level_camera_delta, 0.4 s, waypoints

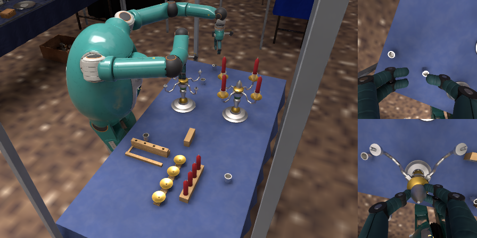R 8 910 1403, 2 100 0, -13 1 -99, 21, tips 0 -19 145, 12 20 146, -12 18 146. L 225 916 1670, 0 100 0, 1 0 -100, 30, tips 0 24 129, 12 -23 130, -12 -23 130. Base. Camera 1883, -1 66 75, 100 2 0

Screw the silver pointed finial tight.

R503499500502601500486t500529484i500474489m500477490 L500500500500500500499t500500500i500500500m500500500 B500500500
